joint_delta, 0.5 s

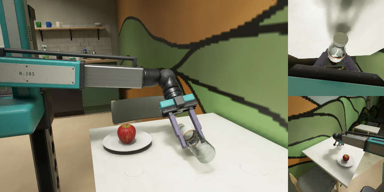R joints -87 83 190 -45 -79 102, 273 723 797, 70 7 -71, 7 98 17, 57. Torso joints 547. Camera 883 392 1118, -94 26 -23, 27 96 -4

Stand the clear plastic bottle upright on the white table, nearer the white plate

R501502496500508506497
